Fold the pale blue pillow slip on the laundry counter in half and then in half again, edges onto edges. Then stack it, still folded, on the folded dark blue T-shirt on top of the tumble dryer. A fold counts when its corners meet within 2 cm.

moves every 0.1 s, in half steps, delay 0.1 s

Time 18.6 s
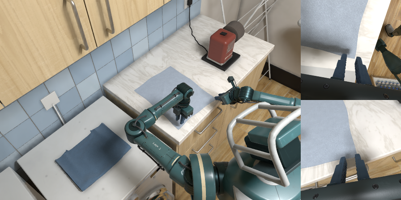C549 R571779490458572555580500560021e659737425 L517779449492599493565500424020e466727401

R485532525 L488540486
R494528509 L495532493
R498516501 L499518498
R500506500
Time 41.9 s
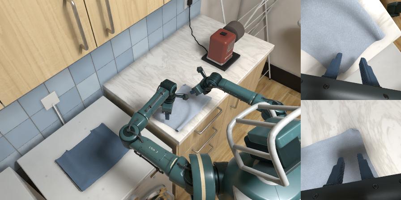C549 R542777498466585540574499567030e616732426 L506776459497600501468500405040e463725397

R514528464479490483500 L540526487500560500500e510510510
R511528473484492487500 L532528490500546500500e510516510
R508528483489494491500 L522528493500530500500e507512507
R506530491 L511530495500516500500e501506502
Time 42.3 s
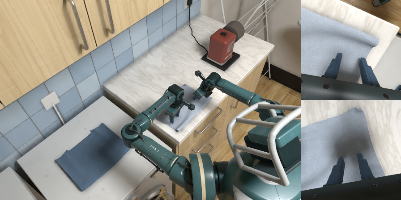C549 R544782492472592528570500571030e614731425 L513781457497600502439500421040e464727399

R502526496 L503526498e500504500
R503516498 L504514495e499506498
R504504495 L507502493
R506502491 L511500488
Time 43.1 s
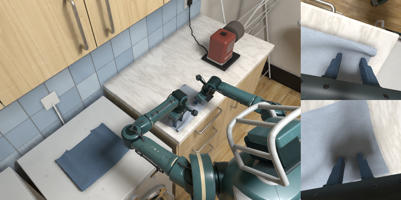C549 R546786489473593526570500572030e617735426 L516785453497600503435500424040e464728399

hold
R500500500
hold
L501500502
R498500504 L494500509
R495500511 L486500519
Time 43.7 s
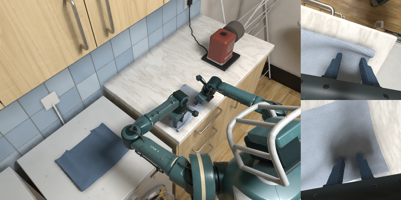C549 R546786489473593526570500572030e618735426 L517785452497600502435500424040e464728399

R493502512 L485502517
R496504508 L489506512
R498504504 L495506506
hold
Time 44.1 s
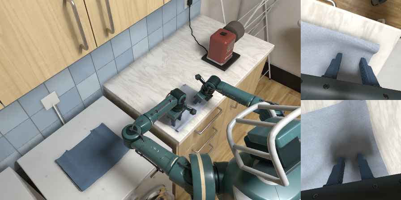C549 R546787491473593526570500572030e615734425 L514785456498600502435500424040e464729399

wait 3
L498504501
R500500500 L500502500
R501500497 L502502496
R503502493 L508502490
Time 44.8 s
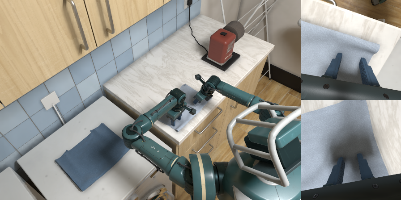C549 R546787491473593526570500572030e615734425 L514785456498600502435500424040e464729399

R506502491 L511502488
R509500492 L513502487
R506500491 L510502486
R506502491 L510502486
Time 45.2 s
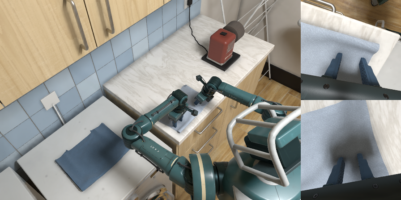C549 R547787489473593526570500572030e618735426 L517785453497600503435500424040e464729399

hold
hold
hold
R502500499 L497502502
R502500496 L492502506
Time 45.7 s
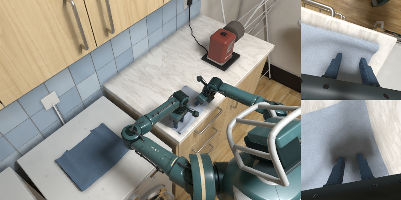C549 R547787488473593526570500572030e620735426 L517785452498600503435500424040e464729399

L488502508
R501498497 L487498509
R500480500501500502500 L488480508500494500500
R499462506505502504494 L488462508500486500494
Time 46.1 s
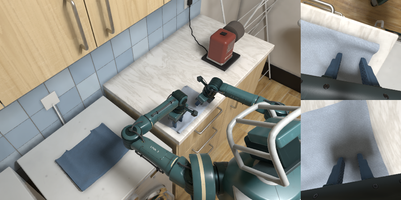C549 R548786487473593526570500572030e622735427 L515785453498600502436500423040e463728398

R492464517511504509500 L479464515499466503500
R488476532517506515500 L464476525499446503494
R486488539520508518500 L458488531499434503500
R486492539521508520500 L457492529499432503494e502490503
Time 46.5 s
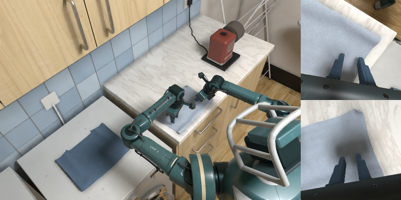C549 R546780491468589534572499570024e623734427 L511778456496600501455500411030e464727398

R484494540522508519500 L459492528501432504500
R487494541521508517500 L458492531501434504500
R486494539521508517500 L458494531501434502500
R486494539521510520500 L457494529501432502500
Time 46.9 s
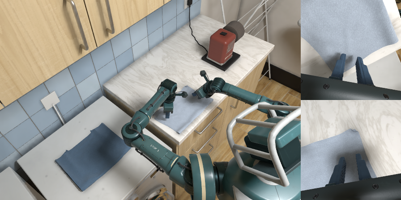C549 R543778500460577549576498565024e625736427 L502777463495600499504499400024e465725400

R486494539521510520500 L458494527501432504500
R487494541522508519500 L459494528501434504503
R486492539521508517500 L460492530499436503500e514490517
R488494535519508516500 L462494526499440503496
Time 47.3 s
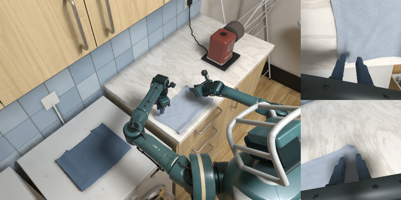C549 R540777508454563563580499559024e624739427 L493775469495600496552500414026e466725402

R492496520512504511500 L477496516501464502500
L492498506501488502500
hold
R500500500 L500500500
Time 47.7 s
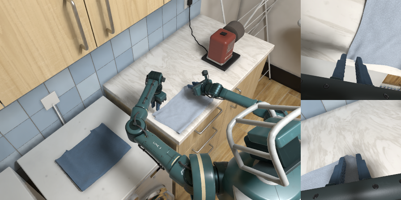C549 R539776513452553570582500557024e621741426 L488774473495600495574500433022e468724404

hold
hold
hold
R485512513505502504505 L491518494503500498497
R472524526509506506500 L482534488505500494500
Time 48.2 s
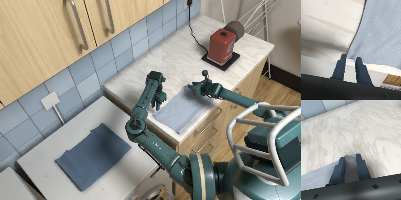C549 R538776513452552570582500557024e619742425 L488774473495600495574500432021e467725403

R468530527509506506500 L480542485505500494500
R476528521509504506497 L487538487
R489526512 L494532492502500499500
R496522505 L499526496
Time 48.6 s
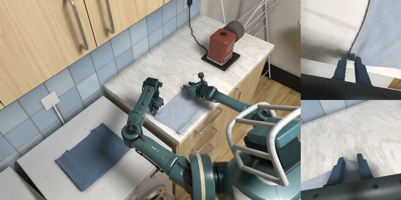C549 R533782518452546574584500554029e607743420 L485782471498600498574500432019e464728399

R498512501 L501516497
R500504500
hold
hold
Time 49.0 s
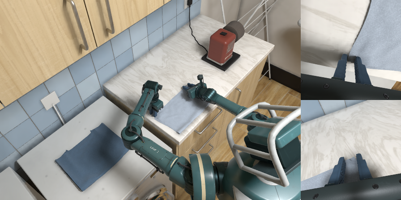C549 R533785518452545575584500554026e601743418 L484785470499600499574500432018e464729398

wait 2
R500500500500500500496 L502502499500500500496
L503502498
R501500502500500500496 L504502495
L504502495500500500496
